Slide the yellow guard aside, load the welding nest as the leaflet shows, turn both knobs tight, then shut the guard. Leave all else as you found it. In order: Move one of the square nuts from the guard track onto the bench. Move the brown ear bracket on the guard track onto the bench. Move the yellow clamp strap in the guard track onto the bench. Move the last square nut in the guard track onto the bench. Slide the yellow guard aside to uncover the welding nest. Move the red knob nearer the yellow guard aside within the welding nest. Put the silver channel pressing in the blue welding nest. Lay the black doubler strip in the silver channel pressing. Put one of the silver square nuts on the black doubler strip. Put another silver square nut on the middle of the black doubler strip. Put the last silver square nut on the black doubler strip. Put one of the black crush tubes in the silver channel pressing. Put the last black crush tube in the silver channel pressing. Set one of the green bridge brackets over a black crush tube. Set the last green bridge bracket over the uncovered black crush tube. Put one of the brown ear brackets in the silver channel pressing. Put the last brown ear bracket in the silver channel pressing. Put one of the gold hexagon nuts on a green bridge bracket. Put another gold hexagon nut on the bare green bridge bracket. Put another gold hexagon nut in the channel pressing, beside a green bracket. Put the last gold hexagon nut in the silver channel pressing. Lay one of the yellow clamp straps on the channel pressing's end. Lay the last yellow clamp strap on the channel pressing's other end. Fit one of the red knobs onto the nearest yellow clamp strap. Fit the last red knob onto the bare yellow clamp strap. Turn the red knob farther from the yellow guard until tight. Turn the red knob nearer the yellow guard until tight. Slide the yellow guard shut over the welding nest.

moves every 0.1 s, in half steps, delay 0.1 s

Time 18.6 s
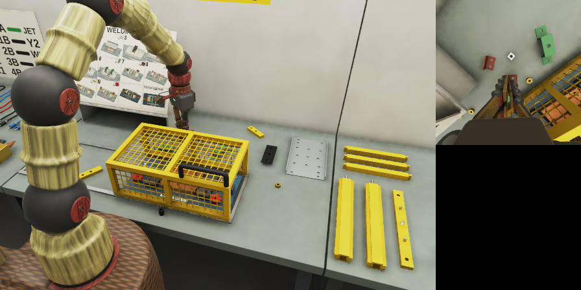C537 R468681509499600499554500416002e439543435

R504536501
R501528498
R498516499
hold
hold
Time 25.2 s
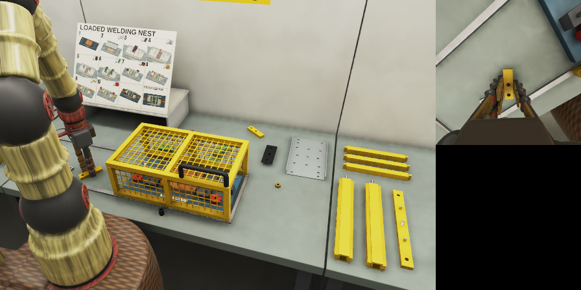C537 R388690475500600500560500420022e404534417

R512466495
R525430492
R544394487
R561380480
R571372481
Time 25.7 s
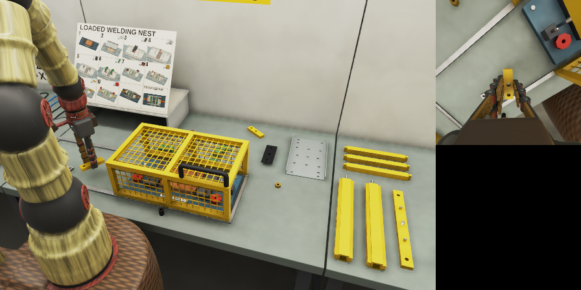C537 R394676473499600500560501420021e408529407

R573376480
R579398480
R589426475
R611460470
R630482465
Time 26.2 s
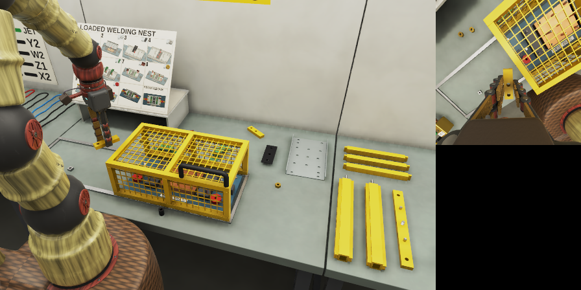C537 R417651467498600500561501420021e415522381

R643496460
R643496460
R641496459
R641496459499500494500
R643498460
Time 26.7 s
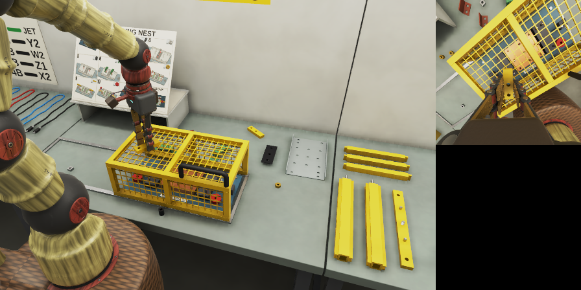C537 R452651457498600501560502420021e416521380

R643498460
R643498460
R643496460
R641496459
R641496459
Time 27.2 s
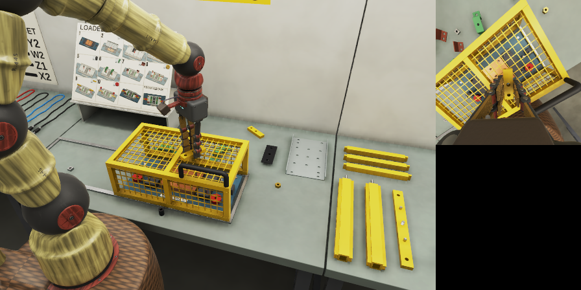C537 R483651449498600501560502420021e423522386

R641496459
R640496460
R633500462
R620510465
R591536472
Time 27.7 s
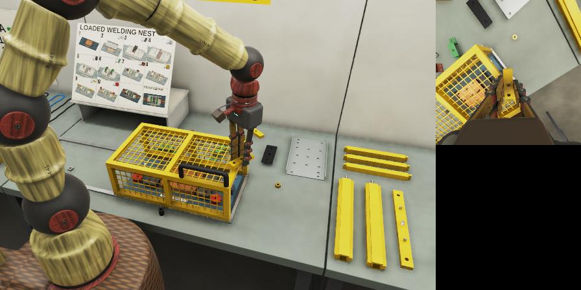C537 R517651440498600501560502420021e441526393

R559566482
R529598490
R514614496
R505608497500500497500
R503590497
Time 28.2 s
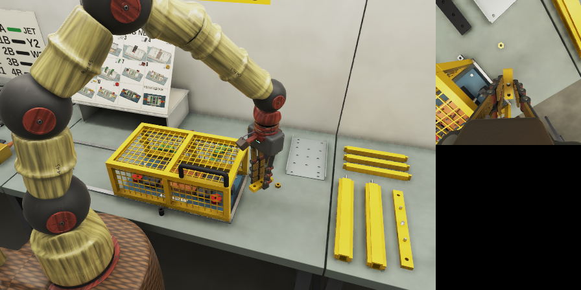C537 R529673436499600500560501420021e458534399

R500568497
R498552499
R497540500
R499530502
R498516499
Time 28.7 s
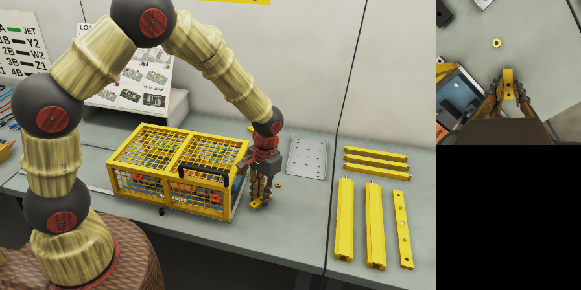C537 R530689436499600500560500420021e467542403

hold
hold
R498502499500500500510
R498502499500500500508
hold
hold
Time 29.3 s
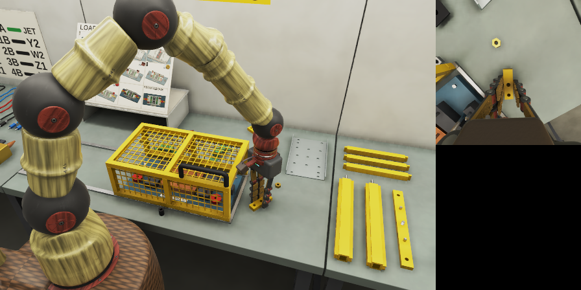C537 R530690436499600500560500420022e468543404

R497502497
hold
R496484499
R496454499
R498410499
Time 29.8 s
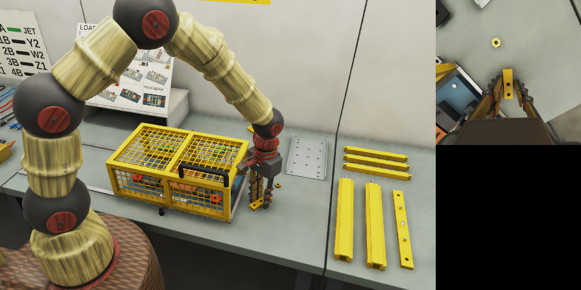C537 R530688436499600500560500420030e468542404

R497376497501500498497
R491360498
R483362502
R465388507499498502500
R442424517499494502500
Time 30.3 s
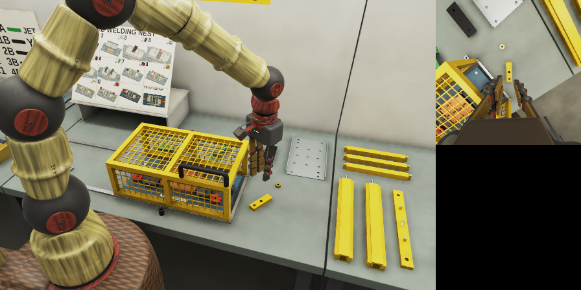C537 R528658437501600501560500420027e453531396

R410460524499492502500
R382482532499490502500
R364492535499490502500
R360496537500488503500
R360498537500488503500
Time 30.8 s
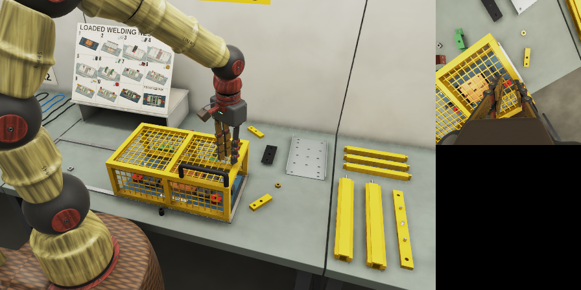C537 R499651445501600500567499426027e431524390

R360498537500488503500
R360498537500488503500
R360496537502488504500
R360498537502488504500
R360498537502488504500
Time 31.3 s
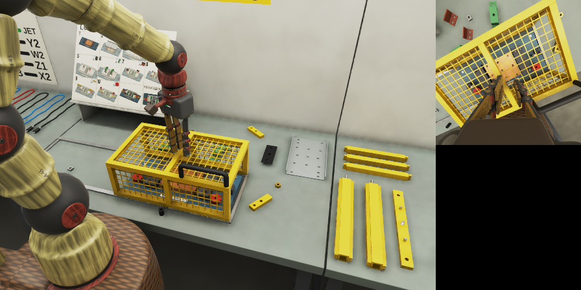C537 R468651454501600499574499432027e420522384

R360498537502488504500
R361498538502488504500
R361498535502488504500
R361498535501490506500
R361500535501490506500
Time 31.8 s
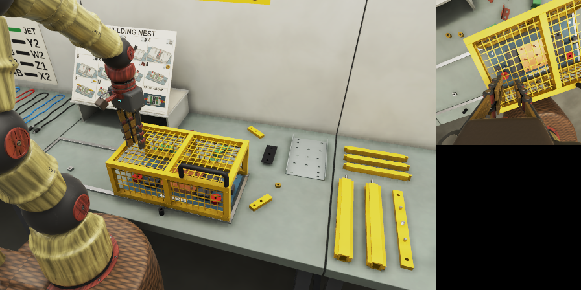C537 R430651464502600500581498441027e415522380

R363504537502488504500
R370524535502488504500
R377550533501490506500
R385572529501490506500
R388580532502490504500
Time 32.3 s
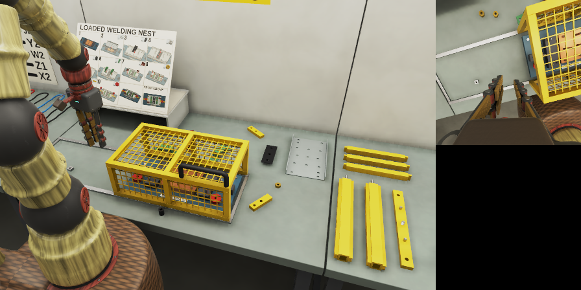C537 R400658472502600499585498448027e413523390

R390584529502490504500
R389584527502492504500
R400576523502492504500
R417562519502492504500
R444542514
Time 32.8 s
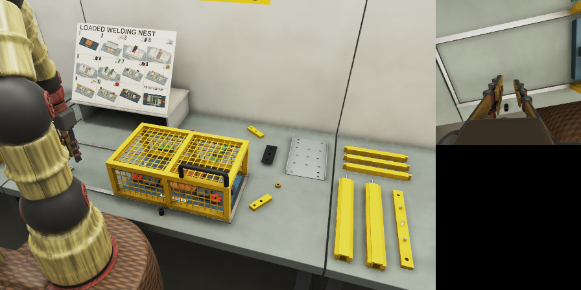C537 R374678480502600499589498455027e401531412

R474518507
hold
R503496497
hold
R501502498
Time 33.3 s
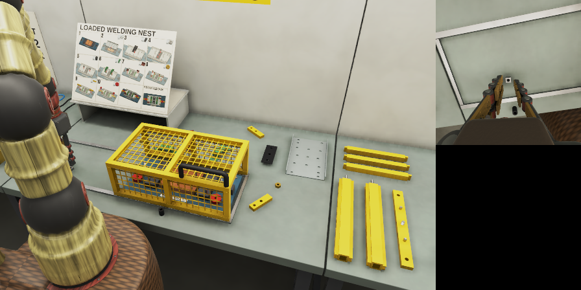C537 R369682481500600500590500456027e396534417

R500516500500498500500
R503532500
R504536498
R503528497
hold
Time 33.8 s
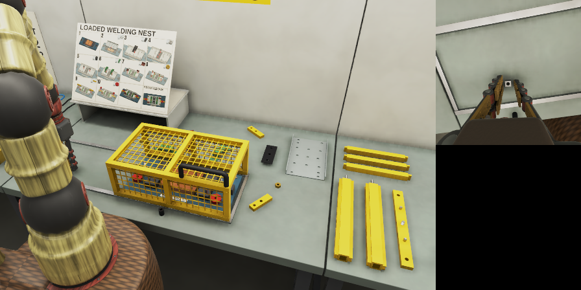C537 R369689481500600500590500457027e395538422

R501502496
hold
R501500498500500500490
R501500498500500500490
R501500498500500500490
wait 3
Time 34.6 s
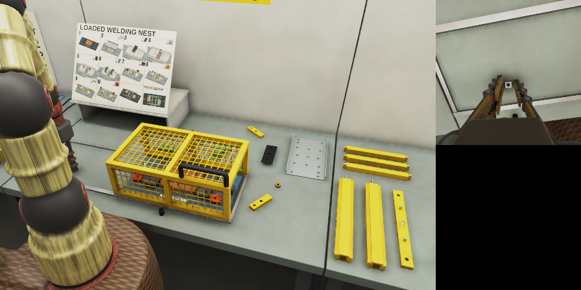C537 R369690481500600500590500457027e394538422

hold
R503498497502500501483
hold
hold
hold
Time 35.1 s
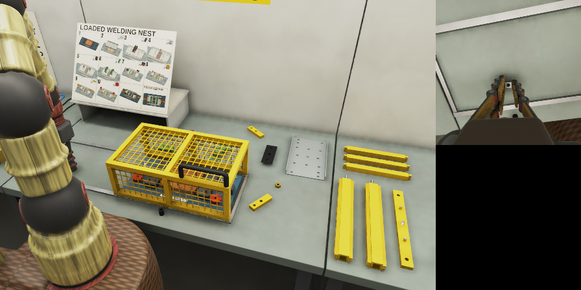C537 R369690481500600500590500457017e395538422

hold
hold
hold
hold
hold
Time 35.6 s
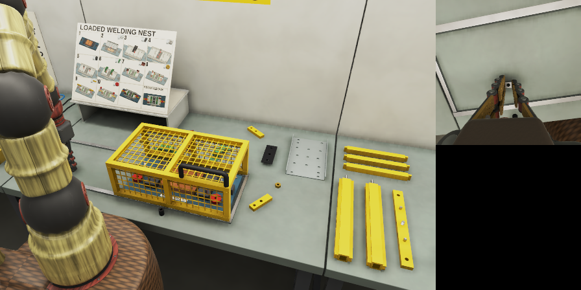C537 R369690481500600500590500457015e395538422

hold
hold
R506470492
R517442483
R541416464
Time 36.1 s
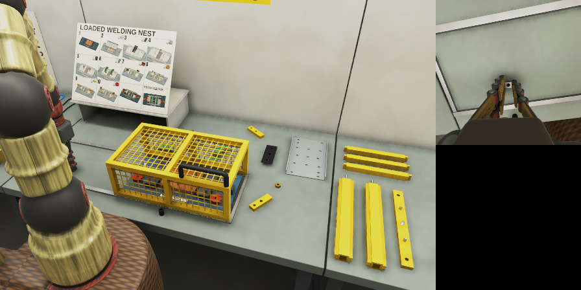C537 R369689481500600500590500457015e395537421

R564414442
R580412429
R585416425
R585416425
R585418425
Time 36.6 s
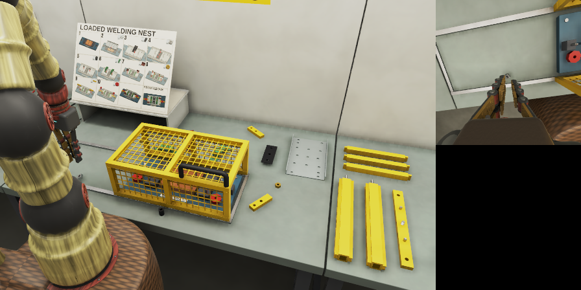C537 R384668468498600502590502457011e408525395

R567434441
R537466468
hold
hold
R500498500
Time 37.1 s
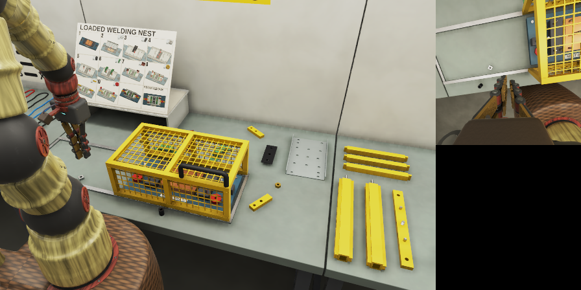C537 R397656456499600501590502457006e414522376

hold
R501498496500500500521
R495512503500508500500
R483530514500520500500
R468554526500534500500
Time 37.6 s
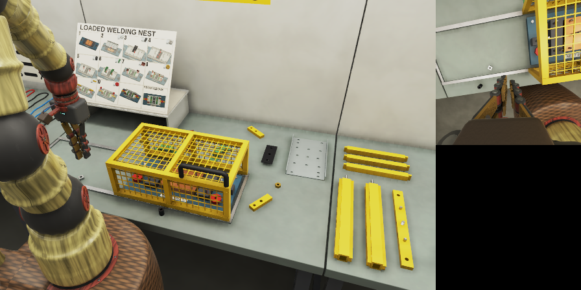C537 R397657457499600500589501455006e414522377

R458572532500546500500
R453582534502550501500
R452580536502552501500
R460568529502546501500
R468552523502536501500
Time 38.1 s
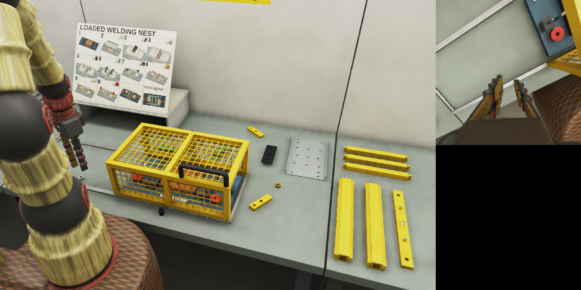C537 R387675465501600499567499426027e407527400

R483530512503520503500
hold
hold
hold
hold
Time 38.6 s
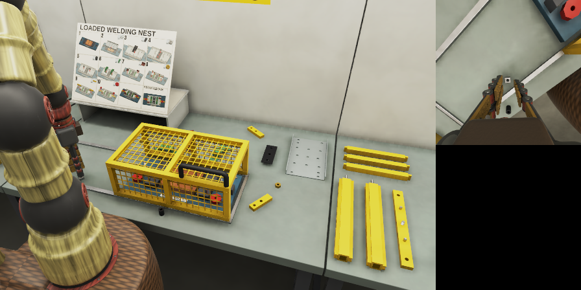C537 R382683468500600500554500416027e403530408

R502516501500496500500
R503532503500494500500
R502538501500494500500
R500526500
R500512497
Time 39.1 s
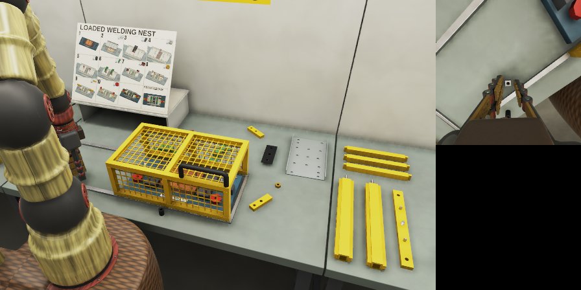C537 R382688469500600500556500417027e402533412

hold
R503500497500500500490
R503500497500500500481
hold
hold
